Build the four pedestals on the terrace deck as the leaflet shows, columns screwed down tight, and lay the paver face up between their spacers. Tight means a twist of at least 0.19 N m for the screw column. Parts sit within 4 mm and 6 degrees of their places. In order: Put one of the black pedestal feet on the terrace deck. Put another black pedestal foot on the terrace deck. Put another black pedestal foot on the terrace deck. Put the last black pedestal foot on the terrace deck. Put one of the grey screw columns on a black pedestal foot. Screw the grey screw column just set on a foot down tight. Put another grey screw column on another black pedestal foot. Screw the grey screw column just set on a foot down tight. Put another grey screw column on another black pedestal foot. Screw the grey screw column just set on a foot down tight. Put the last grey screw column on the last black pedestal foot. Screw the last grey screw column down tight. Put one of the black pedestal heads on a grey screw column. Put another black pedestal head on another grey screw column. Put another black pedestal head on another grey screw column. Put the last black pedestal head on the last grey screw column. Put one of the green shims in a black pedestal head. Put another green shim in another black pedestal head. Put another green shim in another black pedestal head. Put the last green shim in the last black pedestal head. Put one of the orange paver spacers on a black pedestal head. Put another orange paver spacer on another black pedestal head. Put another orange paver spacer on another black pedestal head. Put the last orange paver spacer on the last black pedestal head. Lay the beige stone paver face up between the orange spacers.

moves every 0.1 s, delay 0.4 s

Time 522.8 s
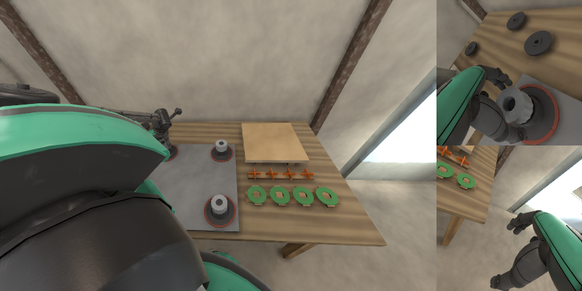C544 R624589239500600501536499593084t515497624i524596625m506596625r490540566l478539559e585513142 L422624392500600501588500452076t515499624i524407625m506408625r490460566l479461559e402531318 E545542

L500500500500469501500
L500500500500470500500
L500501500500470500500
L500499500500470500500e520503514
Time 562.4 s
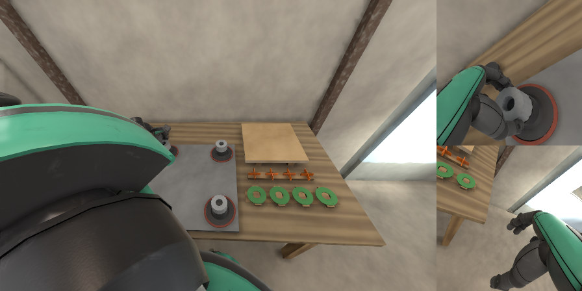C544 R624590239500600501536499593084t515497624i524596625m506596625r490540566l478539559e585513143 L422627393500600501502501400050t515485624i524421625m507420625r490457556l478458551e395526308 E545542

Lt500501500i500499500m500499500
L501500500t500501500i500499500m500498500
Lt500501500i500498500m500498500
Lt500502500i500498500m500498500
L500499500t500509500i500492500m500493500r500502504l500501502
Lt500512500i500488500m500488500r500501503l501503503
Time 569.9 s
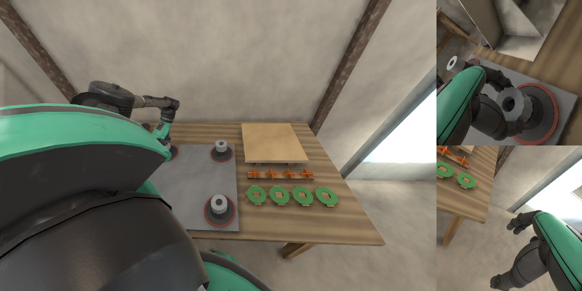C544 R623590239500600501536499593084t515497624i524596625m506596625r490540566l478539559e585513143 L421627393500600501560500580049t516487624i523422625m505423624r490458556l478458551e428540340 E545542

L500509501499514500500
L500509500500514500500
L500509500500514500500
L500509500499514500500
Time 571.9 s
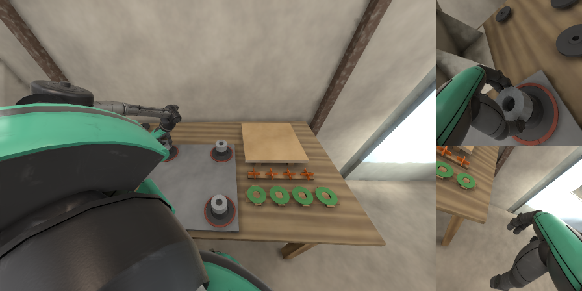C544 R624590239500600501536499593084t515497624i524596625m506596625r490540566l478539559e585513143 L422627393500600500600500494049t517487624i524421625m505423625r490458556l478458551e411535329 E545542

L501508500499514500500e493502493
L501508500499514500500
L501508500499515500500
L501508500499515500500
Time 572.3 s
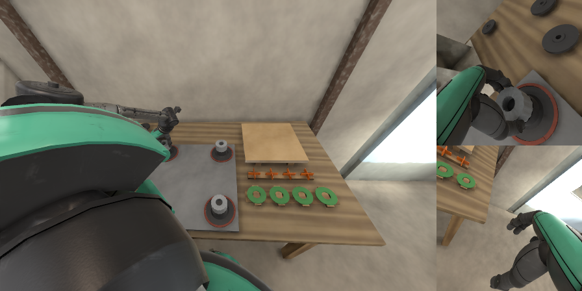C544 R624590239500600501536499593084t515497624i524596625m506596625r490540566l478539559e585513143 L422627393500600501597500474049t517487624i523421625m505423625r490458556l478458551e408534326 E545542

L501507500500514500500
L501507499500514500500
L501507499499514500500
L501507499499514500500e494501493
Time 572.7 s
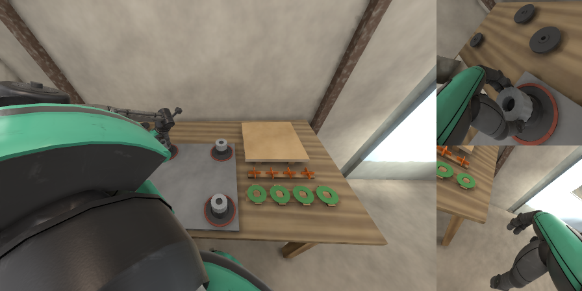C544 R623588239500600501536499593084t515497624i524596625m506596625r490540566l478539559e584512142 L421626393500600500589500455049t516486624i523421625m505423625r490458556l478458551e404532322 E545542

L501507499499514500500
L501507499500514500500
L501508499500514500500
L501508499499514500500
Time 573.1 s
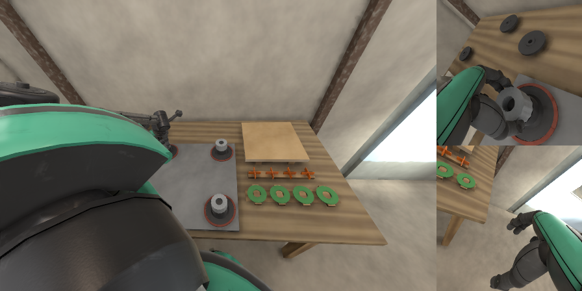C544 R623588239500600501536499593084t515497624i524596625m506596625r490540566l478539559e585512142 L421626393500600500579500439049t516486624i524421625m505423625r490458556l478458551e401530319 E545542

L501507499499515500500
L501507499500515500500
L501507499500514500500
L501507499499514500500e496501494
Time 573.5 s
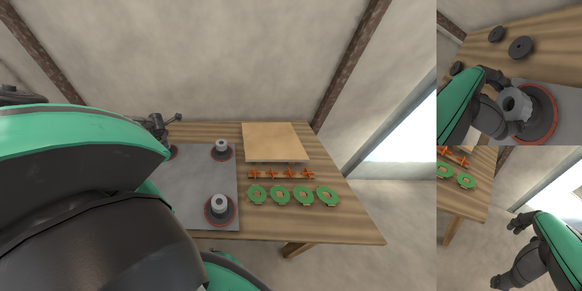C544 R623589239500600501536499593084t515497624i524596625m506596625r490540566l478539559e585512143 L421626393500600501565501424049t516486624i523421625m505423625r490458556l478458551e399530315 E545542

L501507499499514500500
L501507499500514500500
L501507498500514500500
L501507499499514500500
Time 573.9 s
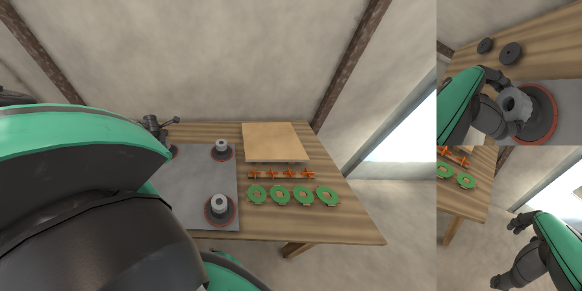C544 R623589239500600501536499593084t515497624i524596625m506596625r490540566l478539559e585512142 L421626393500600501549501413049t516486624i523421625m505422625r490458556l478458551e397529312 E545542

L501507499499514500500
L501507499500515500500
L500507499500514500500
L501507499499512500500
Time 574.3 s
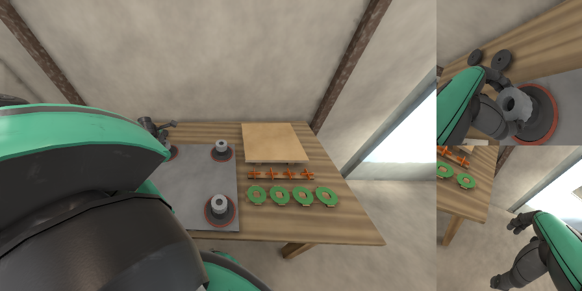C544 R624589239500600501536499593084t515497624i524596625m506596625r490540566l478539559e585513143 L422627393500600501531501405049t517486624i523421625m505423625r490458556l478458551e395529309 E545542

L501507499499510500500
L501507499500508500500
L501506499500506500500
Lt497466492r500499500
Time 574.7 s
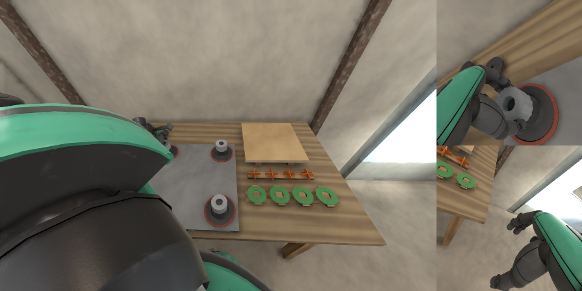C544 R624589239500600501536499593084t515497624i524596625m506596625r490540566l478539559e585513143 L422627393500600501512501401049t519486624i523421625m504423625r490458556l478458551e395527308 E545542

hold
hold
L501507499499502500500
L501507499499503500500t496466492
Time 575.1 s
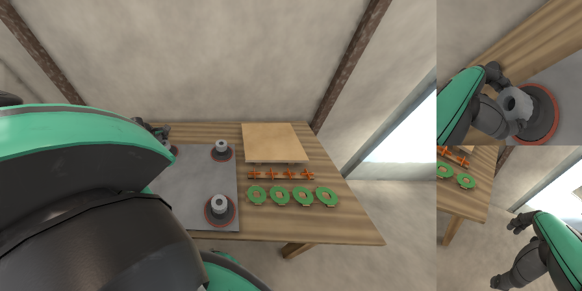C544 R624589239500600501536499593084t515497624i524596625m506596625r490540566l478539559e585513143 L421627393500600501503501400049t520486624i523421625m504423625r490458556l478458551e395525308 E545542

L501508499500504500500
L502508498500504500500t495466492i500518497
L502508498499504500500
L502508498499505500500
hold
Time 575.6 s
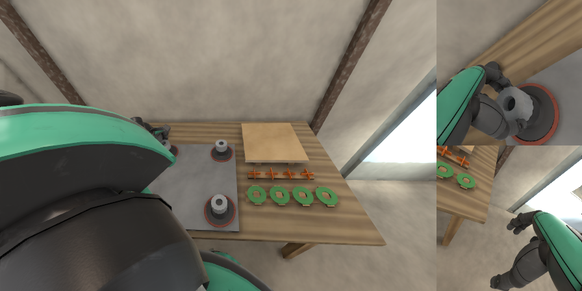C544 R624589239500600501536499593084t515497624i524596625m506596625r490540566l478539559e585513143 L421627393500600500502500400049t520486624i523421625m504423625r490457556l478458551e395525309 E545542

L501508498499504500500
hold
Lt495467492i499517497
hold
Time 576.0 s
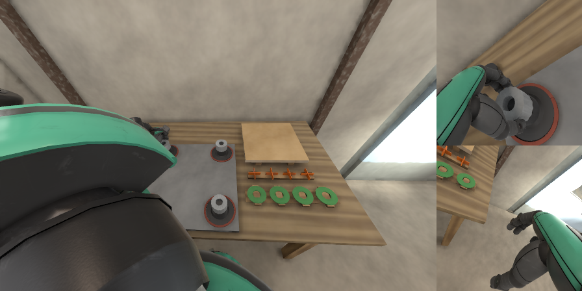C544 R624589239500600501536499593084t515497624i524596625m506596625r490540566l478539559e585513143 L422627393500600501498501400049t518486624i524421625m504423625r490457556l478458551e395525309 E545542

hold
L501506499t497483497i499509499m501509498
L501504499t501500500i499500500m500501500
L501502499t501501500i500499500m500499500
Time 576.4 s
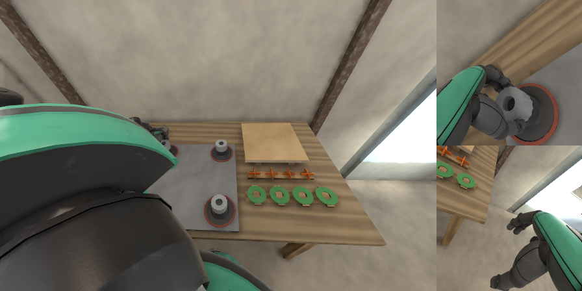C544 R623589239500600501536499593084t515497624i524596625m506596625r490540566l478539559e585513143 L421627393500600500496500400049t518486624i524421625m504423625r490457556l478458551e395524309 E545542

L501501499500501500500t500501500i500499500m500499500
L501500499t500501500i500498500m500498500
Lt500502500i500498500m500498500
Lt499508500i500492500m501491500r500502503l500502502
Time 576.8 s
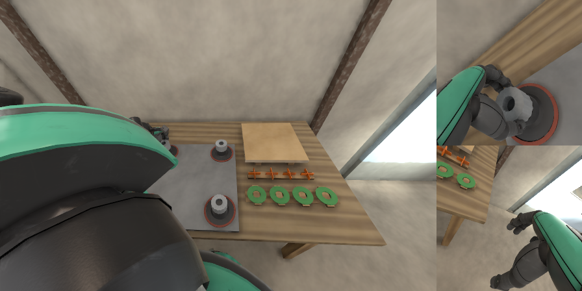C544 R623589239500600501536499593084t515497624i524596625m506596625r490540566l478539559e585513142 L422627393500600500496500400051t518487624i524421625m504422625r490457556l478458551e396524309 E545542

Lt498512500i500488500m502484500r500503504l501503503
Lt498512500i500487500m502485500r500502506l501502505
Lt498507500m501492500
Li500497500
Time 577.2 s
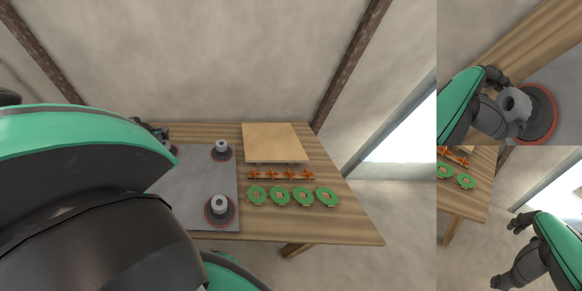C544 R624589239500600501536499593084t515497624i524596625m506596625r490540566l478539559e585513142 L422627392500600500495500400055t518489624i524418625m504419625r490457556l478458551e396524308 E545542

Lr500500502l500500502
Lt500497500i500502500m500503500r500500504l500500503
L500500500500497500500i500501500m500502500r500500503
L500500500500494500500t500486501i500506501m500507500r500499500l500499500
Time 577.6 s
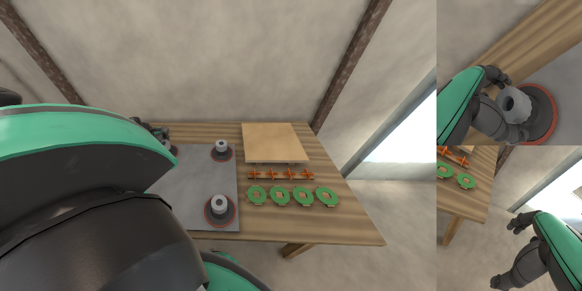C544 R624589239500600501536499593084t515497624i524596625m506596625r490540566l478539559e585513142 L422627392500600500495500400083t516502624i524404626m506403625r490460562l479461556e395524308 E545542

L500499500500491500500t499498500i500503500m500502500r500500501l500500501
L500499500500488500500t500490500i500505500m500506500r500500499l500500499
L500499500500485500500t500505499i500500499m500499500r500501501l500500501
L500500500500484500500
L500499500500484500500r500500501
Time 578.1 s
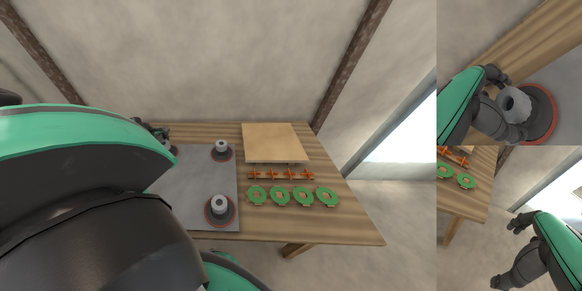C544 R624589239500600501536499593084t515497624i524596625m506596625r490540566l478539559e585513142 L422627392500600500499500400076t516498625i524406626m506407625r490459565l479461559e395524308 E545542

L500499500500483500500i500499500e501507502
L500500499500483501500
L500500500500484501500
L501499500500484500500
